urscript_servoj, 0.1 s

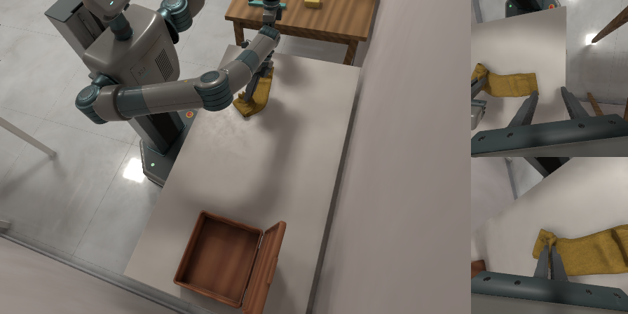R joints 102 -22 -104 76 -65 105 -72, 430 153 37, -12 -50 -86, 21 83 -51, 6. L joints 89 91 -79 131 104 -85 59, 392 419 67, 8 -24 -97, -30 92 -26, 60. Torso joints 530. Base. Camera 858 -447 1042, -30 31 -90, 85 51 -11
servoj([1.7775, -0.3784, -1.8113, 1.3213, -1.1386, 1.8279, -1.2556]) # right
rq_move(242) # right
servoj([1.5537, 1.5963, -1.3754, 2.2891, 1.8172, -1.4805, 1.0228]) # left
rq_move(135) # left
set_torso([0.530])
set_base([0.000, 0.000, 0.0000])

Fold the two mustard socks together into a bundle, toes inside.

servoj([1.7684, -0.4004, -1.8255, 1.2899, -1.1449, 1.8374, -1.2803]) # right
servoj([1.5527, 1.5969, -1.3759, 2.2852, 1.8167, -1.4791, 1.0185]) # left
